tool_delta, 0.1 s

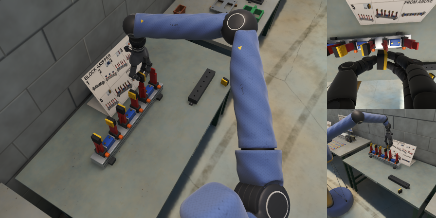R -115 1063 958, -1 100 -2, 61 2 79, 19, tips 0 -20 175, 15 21 178, -15 21 177. Base. Camera 1379, 0 82 57, 100 0 0

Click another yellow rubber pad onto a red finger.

R514519526500501485485t500526488i500477491m500480493 B500500500
